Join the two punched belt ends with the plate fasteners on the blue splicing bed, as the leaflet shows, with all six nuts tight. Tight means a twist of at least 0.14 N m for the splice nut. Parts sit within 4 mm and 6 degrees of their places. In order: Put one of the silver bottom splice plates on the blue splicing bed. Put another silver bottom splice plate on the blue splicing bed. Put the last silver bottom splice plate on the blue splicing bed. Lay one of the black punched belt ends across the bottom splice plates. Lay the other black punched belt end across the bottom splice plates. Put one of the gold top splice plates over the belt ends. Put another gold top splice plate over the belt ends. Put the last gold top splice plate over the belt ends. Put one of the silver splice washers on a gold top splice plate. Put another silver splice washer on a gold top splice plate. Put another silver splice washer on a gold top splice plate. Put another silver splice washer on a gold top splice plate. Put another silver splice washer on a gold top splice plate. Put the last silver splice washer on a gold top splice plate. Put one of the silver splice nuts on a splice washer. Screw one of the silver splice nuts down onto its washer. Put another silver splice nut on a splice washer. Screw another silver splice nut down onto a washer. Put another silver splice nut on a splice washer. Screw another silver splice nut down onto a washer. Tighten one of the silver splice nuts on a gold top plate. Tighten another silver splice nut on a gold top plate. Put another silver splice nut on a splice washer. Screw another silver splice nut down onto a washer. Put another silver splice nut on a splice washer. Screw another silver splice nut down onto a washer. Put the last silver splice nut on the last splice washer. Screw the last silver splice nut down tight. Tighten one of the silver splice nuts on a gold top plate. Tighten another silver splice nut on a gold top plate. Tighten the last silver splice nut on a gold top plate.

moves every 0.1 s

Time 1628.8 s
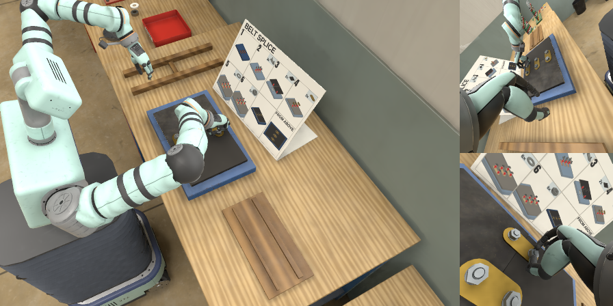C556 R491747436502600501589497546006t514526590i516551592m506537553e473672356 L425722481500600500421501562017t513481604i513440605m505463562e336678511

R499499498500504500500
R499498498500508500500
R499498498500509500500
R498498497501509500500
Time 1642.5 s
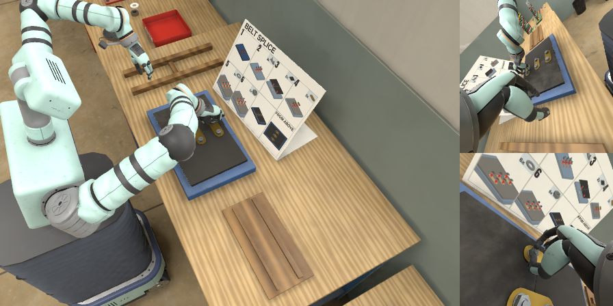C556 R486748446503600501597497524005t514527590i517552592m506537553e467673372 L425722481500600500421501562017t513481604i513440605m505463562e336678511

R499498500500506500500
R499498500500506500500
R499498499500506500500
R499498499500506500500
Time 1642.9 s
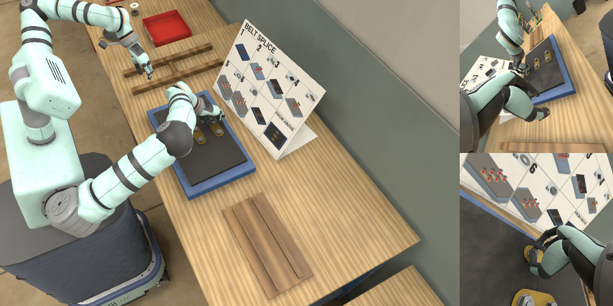C556 R486748446503600500599497517005t514527590i517552592m506537553e466672374 L425722481500600500421501562017t513481604i513440605m505463562e336678511

R499498500500506500500
R499498500500506500500t505516491i501484491
R499498499500504500500
hold
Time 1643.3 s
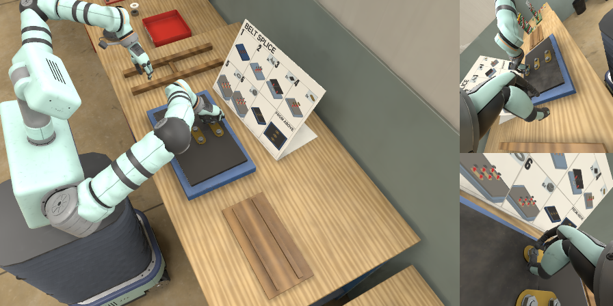C556 R485747446502600500600498508005t514527590i516552592m506537553e464672376 L425722481500600500421501562017t513481604i513440605m505463562e336678511

hold
hold
R500498499500503500500
R499498499500506500500
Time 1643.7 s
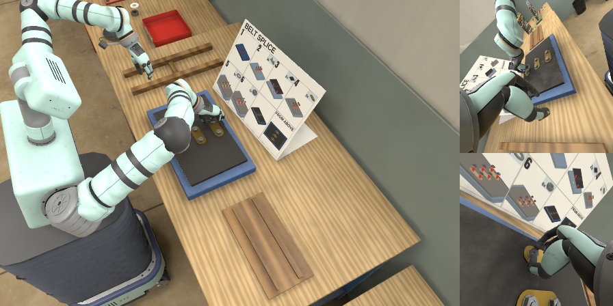C556 R485747447502600500600498507005t515527590i516552592m506537553e464672376 L425722481500600500421501562017t513481604i513440605m505463562e336678511

R499498498500507500500
R499498499500507500500
R499498499500507500500
R499498499501507500500
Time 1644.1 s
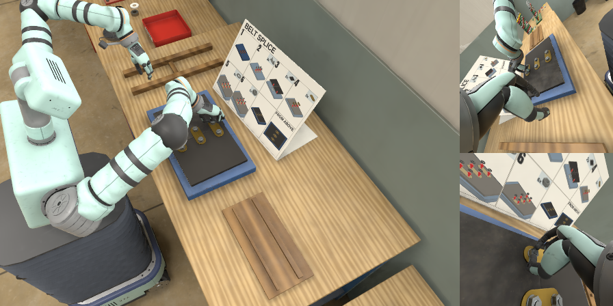C556 R485747447502600500600498496005t515527590i516552592m506537553e462672379 L425722481500600500421501562017t513481604i513440605m505463562e336678511

R499498499500507500500
R499498499500507500500
R499498499500507499500
R499498499500506499500
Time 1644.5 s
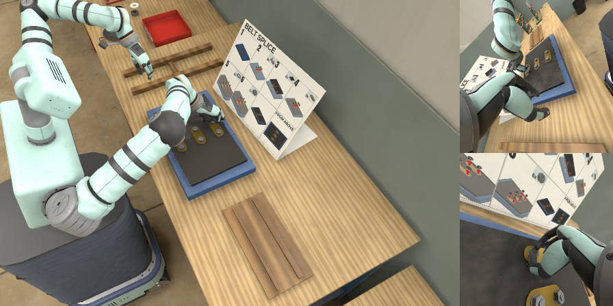C556 R485747447502600499599498486005t514527590i516552592m506537553e460672381 L425722481500600500421501562017t513481604i513440605m505463562e336678511

R499499499500507500500
R500499499500507500500
R499499499500507500500
R499499499500507500500t506517490
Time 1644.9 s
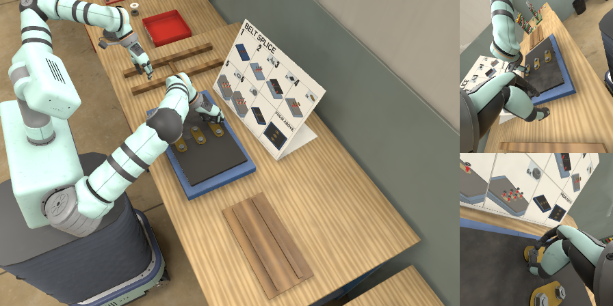C556 R485747447502600499597497477005t514527590i516552592m506537553e459673384 L425722481501600500421501562017t513481604i513440605m505463562e336678511

hold
hold
R499499499501503500500
R499499499501506500500
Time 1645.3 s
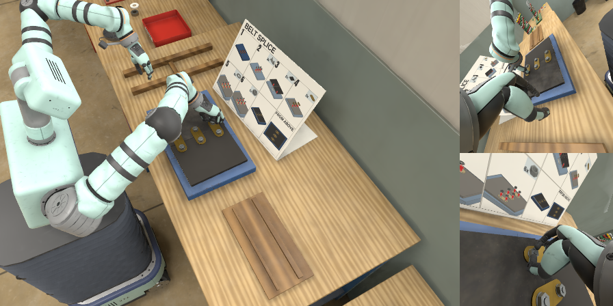C556 R485747447502600499596497473005t514527590i516552592m506537553e458673385 L425722481500600500421501562017t513481604i513440605m505463562e336678511

R499499499500507500500
R499499499500506500500
R500499499500506500500
R500499499500507500500
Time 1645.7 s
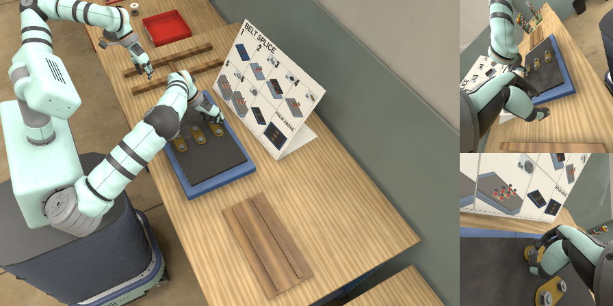C556 R485747447502600499593498464005t514527590i516552592m506537553e457673387 L425722481500600500421501562017t513481604i513440605m505463562e336678511

R500499499500507500500
R500499499500507500500
R500499499500507500500
R499499499500506500500
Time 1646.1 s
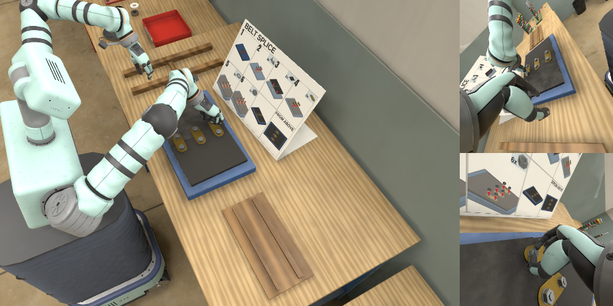C556 R485747447502600499589498455005t514527590i516552592m506537553e455674389 L425722481500600500421501562017t513481604i513440605m505463562e336678511

R499499499500504500500
hold
hold
R500499498500503500500
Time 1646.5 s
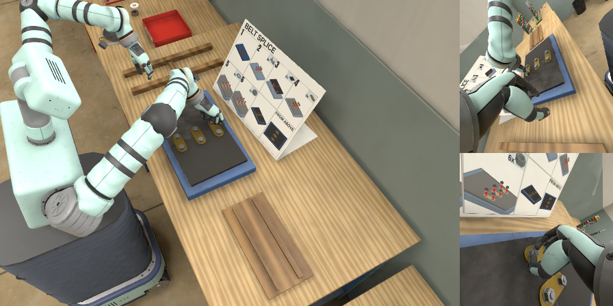C556 R485747447502600499588498453005t514527590i516552592m506537553e455675389 L425722481500600500421501562017t513481604i513440605m505463562e336678511

R500499499500504500500
R500499499500504500500
R500499499500505500500
R499499499500505500500
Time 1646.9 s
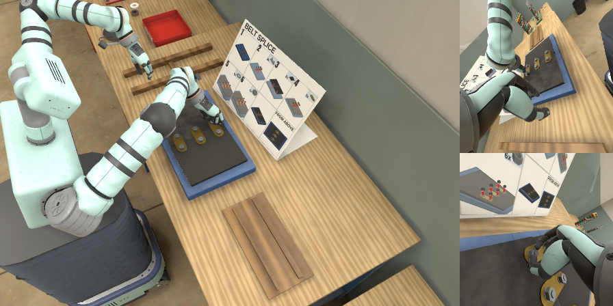C556 R485747447502600498586498448006t514527591i516552592m506537553e454676391 L425722481501600500421501562017t513481604i513440605m505463562e336678511

R499499498500505500500
R499499498500505500500
R499499498500505500500
R499499498500505500500
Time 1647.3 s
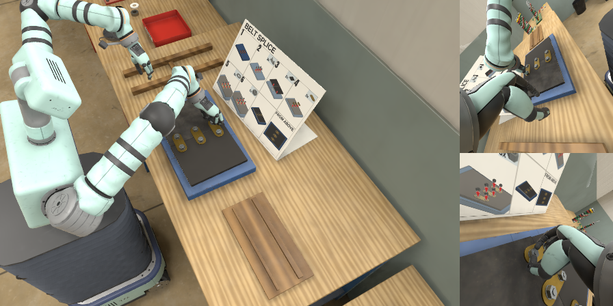C556 R485747447502600498582498443006t514527591i516553592m506537553e453676392 L425722481500600500421501562017t513481604i513440605m505463562e336678511

R499499498500504500500
R499499498501504500500
R499499498501505499500
Rt508517489
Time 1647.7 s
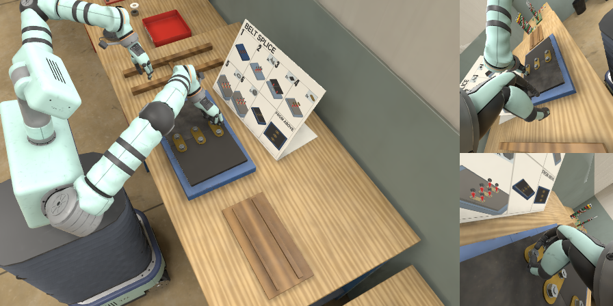C556 R485747447502600499579498439006t513527591i516553592m506537553e452677393 L425722481500600500421501562017t513481604i513440605m505463562e336678511

hold
hold
Rt504510496i501491496
Rt499500500i500499500
Rt499499500i500501500
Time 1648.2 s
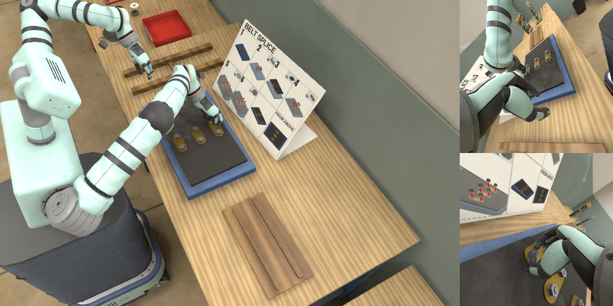C556 R485747447502600499579497438006t515526591i516553593m506537553e452677393 L425722481500600500421501562017t513481604i513440605m505463562e336678511

Rt499498500i500502500
Rt499497500i499503500
Rt499497500i499503500
Rt500495500i499505499m500499503
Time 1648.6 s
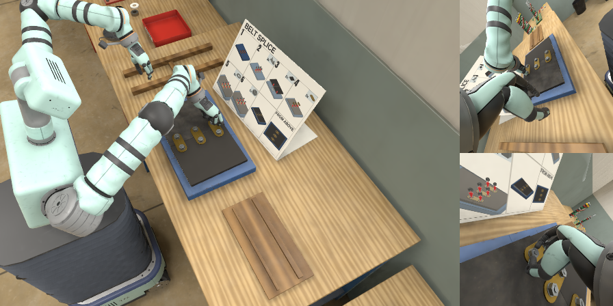C556 R485747447502600499578497438010t514524591i516555593m506537553e452677393 L425722481500600500421501562017t513481604i513440605m505463562e336678511

R500498499m500499506
Ri499502499m500499506
Rm500500505
Rm500500504
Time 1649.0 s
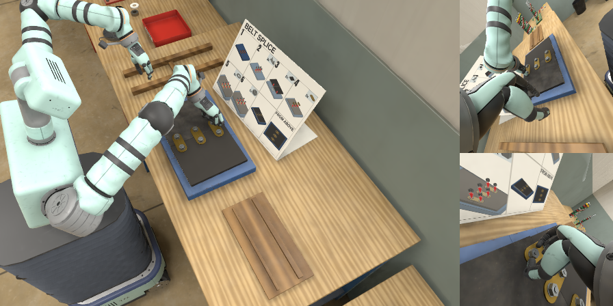C556 R485747447502600499578497438015t514520591i514559592m506536559e452677393 L425722481500600500421501562017t513481604i513440605m505463562e336678511

hold
hold
hold
R499496498500496500500
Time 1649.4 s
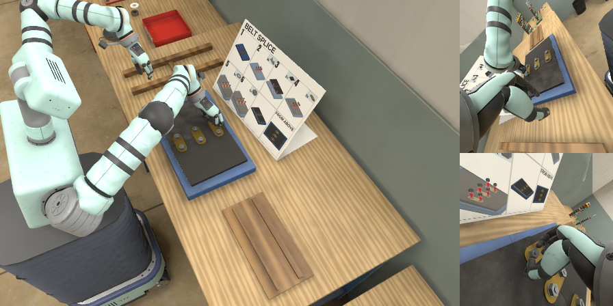C556 R485747447502600499579497438015t514520591i514559591m506536562e452677393 L425722481500600500421501562017t513481604i513440605m505463562e336678511

R499493498500491500500
R498491497500488500500
R496491496500486500500
R494493495500484500500
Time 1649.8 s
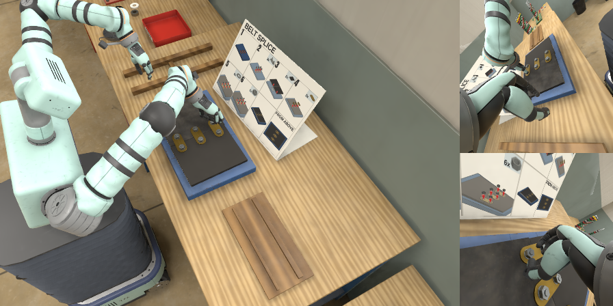C556 R484744446503600499589497455015t514520591i514559591m506536562e454673389 L425722481500600500421501562017t513481604i513440605m505463562e336678511

R493496495500482501500
R492498495500482501500
R492498495500482500500
R492498495500482500500
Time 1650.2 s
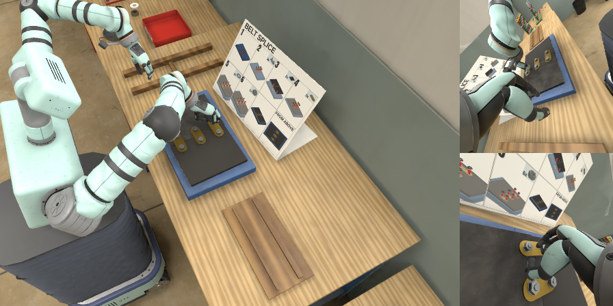C556 R481744445503600499598497478015t514520591i514559591m506536562e458668382 L425722481500600500421501562017t513481604i513440605m505463562e336678511

R491499494500483500500
R491499494500483500500
R491498495500482501500
R492498495500482501500
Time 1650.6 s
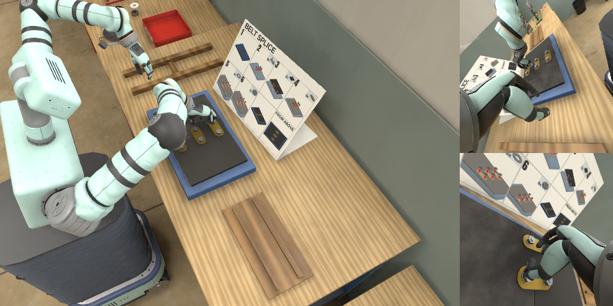C556 R478744443503600500600497506015t514520591i514559591m506536562e462667375 L425722481501600499421501562017t513481604i513440605m505463562e336678511

R492498494500482500500
R492499494500483500500
R492499495500483500500
R492498495500482500500
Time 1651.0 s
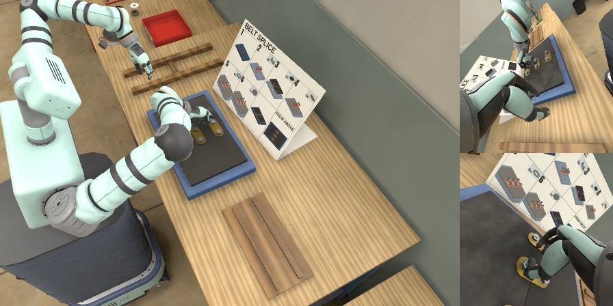C556 R474744441503600500593497536015t514520591i514559591m506536562e467667367 L425722481501600500421501562017t513481604i513440605m505463562e336678511

R492498494501482501500
R492499494501483501500
R493500494500483500500
R494502495500485500500
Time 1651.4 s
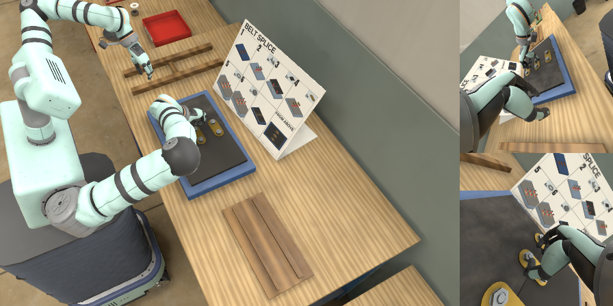C556 R471744439503600501581497559015t514520591i514559591m506536562e471670359 L425722481500600500421501562017t513481604i513440605m505463562e336678511

R494504496500488501500
R496506498500493501500
R498506498
hold
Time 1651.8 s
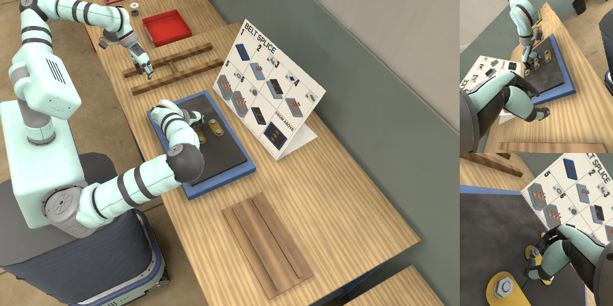C556 R469747438502600501575498566015t514520591i514559591m506536562e473673357 L425722481500600500421501562017t513481604i513440605m505463562e336678511

hold
hold
R500499499
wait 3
R501498499
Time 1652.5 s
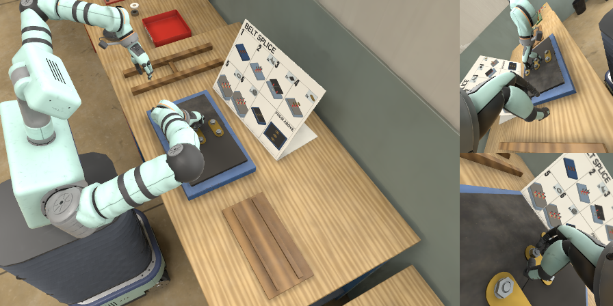C556 R469747438501600501575498566015t514520591i514559591m506536562e473673357 L425722481500600500421501562017t513481604i513440605m505463562e336678511

R502499499
R502499498
R501499498
hold
hold
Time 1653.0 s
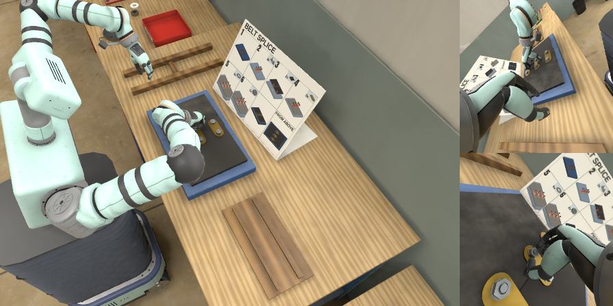C556 R470747438501600501575498566015t514520591i514559591m506536562e474674357 L425722481500600500421501562017t513481604i513440605m505463562e336678511

hold
R499499499
hold
hold
R500499498
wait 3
Rt501505500i501495500
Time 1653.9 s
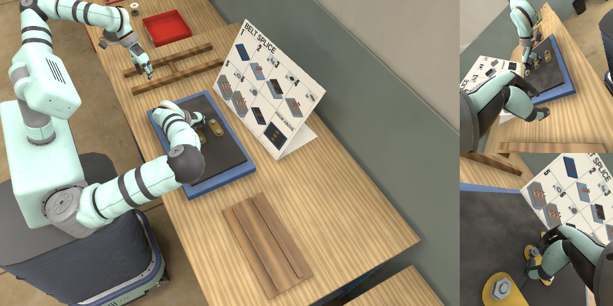C556 R470748438501600501575498566015t514520591i514559591m506536562e474674356 L425722481500600500421501562017t513481604i513440605m505463562e336678511

hold
Ri501495500
Ri500495500
Rt500501500i500495500
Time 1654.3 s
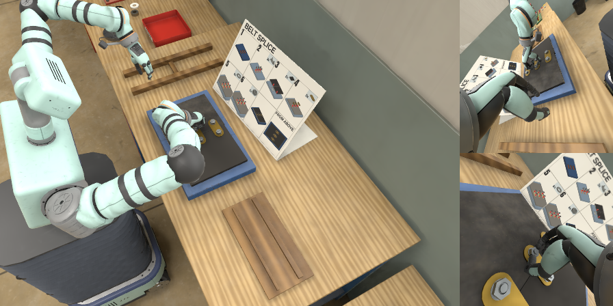C556 R470748438501600501575498566007t515525591i515553592m506536562e474674356 L425722481500600500421501562017t513481604i513440605m505463562e336678511

Rt500502500i499500500
Rt500503500
Rt500500499i500499500
Rt500504497i501492496m500500499
Rt501510494i503485492m500500497
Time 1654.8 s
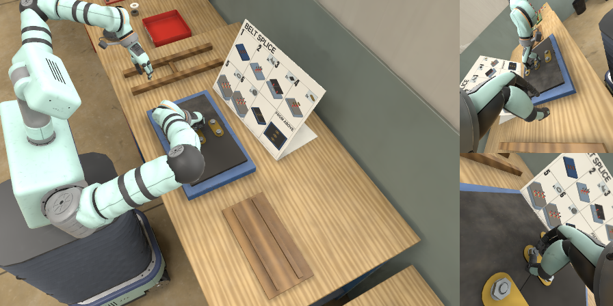C556 R470747438502600501575498566006t515526590i515553592m506536562e474674356 L425722481500600500421501562017t513481604i513440605m505463562e336678511

R499499499t502516492i504482489
Ri504483490m500500497
Rm500500497
hold
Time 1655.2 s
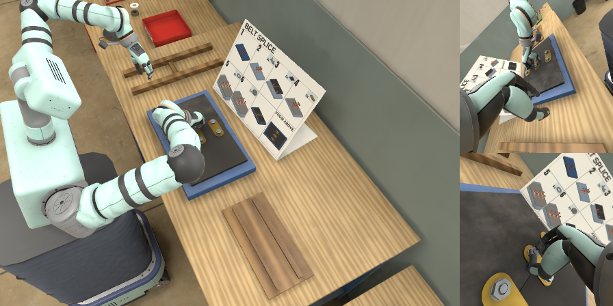C556 R470747438501600501575498566005t515527590i515552592m506536558e474674357 L425722481500600500421501562017t513481604i513440605m505463562e336678511

Rm500500497
hold
hold
R499499499500502500500m500500498
R499499499500505500500
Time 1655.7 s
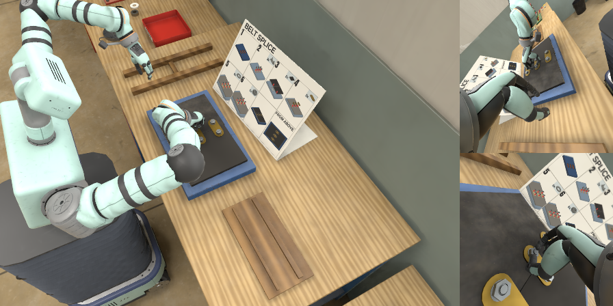C556 R470747438501600501577498564005t514527590i515552592m506536555e474673357 L425722481500600500421501562017t513481604i513440605m505463562e336678511

R499499499500506499500
R499499499500506499500m500501499
R499499499501506500500
R499499499501506500500
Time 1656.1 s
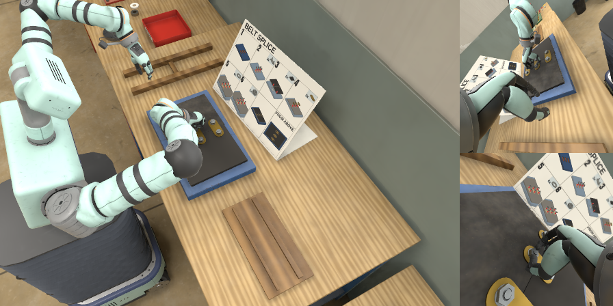C556 R470747438502600502582498557005t514527590i515552592m506537553e472672359 L425722481500600500421501562017t513481604i513440605m505463562e336678511

R499499499500506500500
R499499498500506500500
R499499498500506500500
R499499498500506500500
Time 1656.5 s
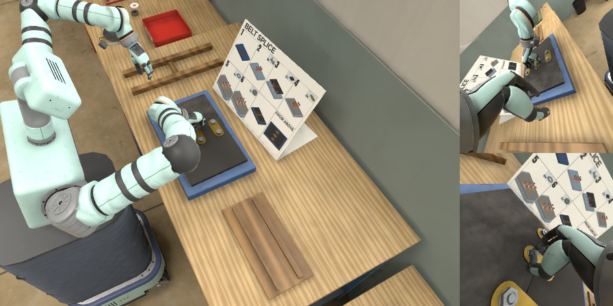C556 R470747438502600501587498549005t514527590i515552592m506537553e471671362 L425722481500600500421501562017t513481604i513440605m505463562e336678511

R499499499500506500500
R498499499500506500500
hold
hold
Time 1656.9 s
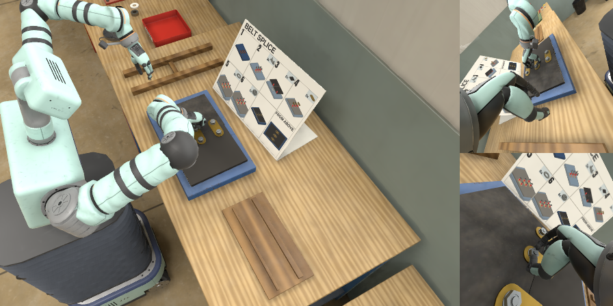C556 R470747438502600501590498543005t513527590i515552592m506537553e470670364 L425722481500600500421501562017t513481604i513440605m505463562e336678511

hold
R499500498500504499500
R499500498500508499500
R499500498500509500500
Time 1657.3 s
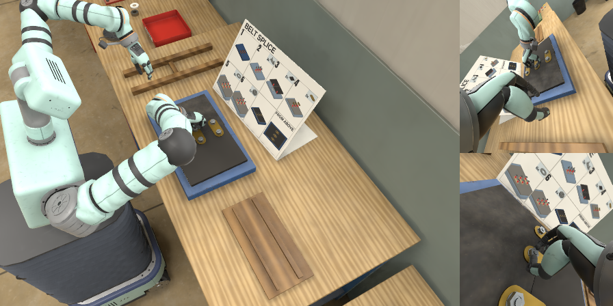C556 R470747438503600501593497536005t513527590i515552592m506537553e469669366 L425722481501600500421501562017t513481604i513440605m505463562e336678511

R499500498500509500500
R499500498500509500500
R499499498500509500500
R499499498500509500500
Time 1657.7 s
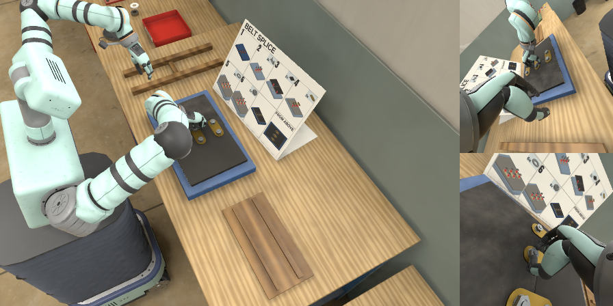C556 R470747438502600500597498523005t513527590i515552592m506537553e466668369 L425722481500600500421501562017t513481604i513440605m505463562e336678511

R498499498500509500500
R498499498500509500500
R499499498500509500500
R499499498500509500500
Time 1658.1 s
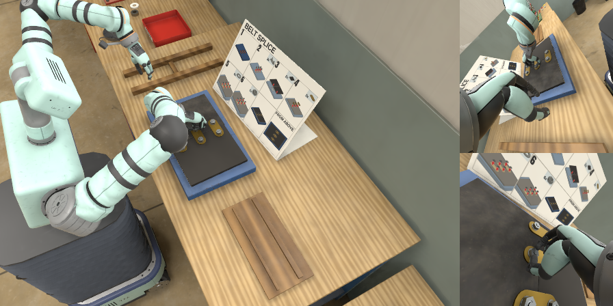C556 R470747438502600500600498510005t513527590i515552592m506537553e463667373 L425722481500600500421501562017t513481604i513440605m505463562e336678511

R499499499500510500500
R499499499501510500500
R499499498501509499500
R499499498500509499500t505516491m500501499
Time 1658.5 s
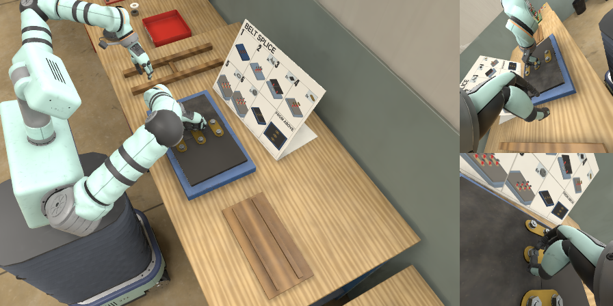C556 R470747438502600500600498497005t513527590i515552592m506537553e461666376 L425722481500600500421501562017t513481604i513440605m505463562e336678511

R499499498500509500500
R499499498500509500500
R498499498500509500500
R498499499500506500500
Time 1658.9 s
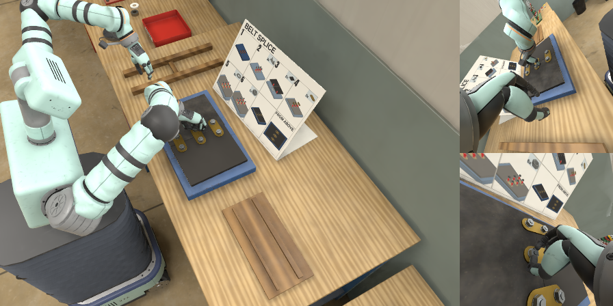C556 R470747438502600499598498483006t513527590i515552592m506538552e458665379 L425722481500600500421501562017t513481604i513440605m505463562e336678511

hold
hold
hold
R499499498500503500500
R499499498500505500500
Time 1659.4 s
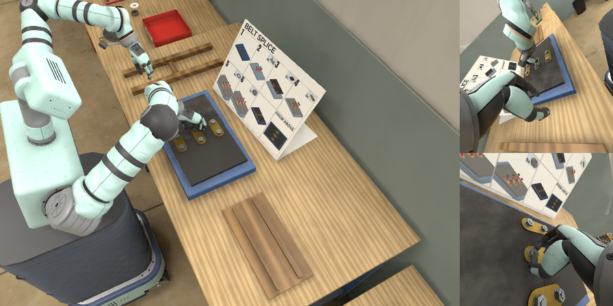C556 R470747438502600499598498481006t513527590i515552592m506538552e457665380 L425722481500600500421501562017t513481604i513440605m505463562e336678511

R499499499500506500500
R499499499500507500500
R499499498501507500500
R499499499501506500500
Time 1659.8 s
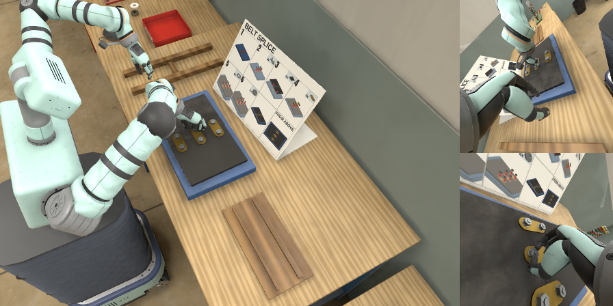C556 R470747438502600499596498472006t513527590i515552592m506538552e456665382 L425722481500600500421501562017t513481604i513440605m505463562e336678511

R499499499500506500500
R499499499500506500500
R499499499500506500500
R499499499500506500500
